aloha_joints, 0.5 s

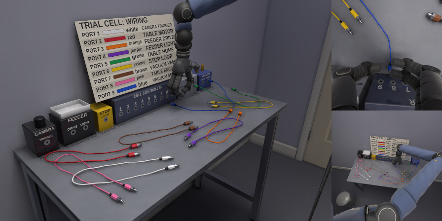R joints 95 66 -119 100 -66 -3 53, 675 -554 67, 0 -1 -100, 33 94 -1, 18, tips 0 -21 158, 15 19 160, -15 19 160. Torso joints 793. Camera 329 552 505, 33 -85 -41, -93 -36 0
[1.664, 1.151, -2.076, 1.745, -1.153, -0.049, 0.918, 0.12, 0.000, -0.021, 0.158, 0.015, 0.019, 0.160, -0.015, 0.019, 0.160, 0.793]

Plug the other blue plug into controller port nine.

[1.637, 1.097, -2.067, 1.669, -1.130, -0.026, 0.903, 0.12, 0.000, -0.021, 0.159, 0.015, 0.020, 0.160, -0.015, 0.020, 0.160, 0.795]
